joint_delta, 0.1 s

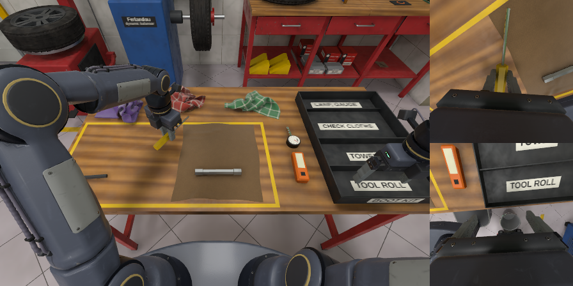R joints 22 -6 -9 106 -19 70 -26, 294 -432 150, 0 0 -100, 0 -100 0, 110. L joints -13 33 -3 89 -20 63 -13, 503 164 76, 0 0 -100, -55 -83 0, 24. Torso joints 430. Base. Head 0 52. Camera 47 -1 617, 61 0 -79, 0 -100 0

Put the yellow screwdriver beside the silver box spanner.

L484497523523490495460477 B500500500
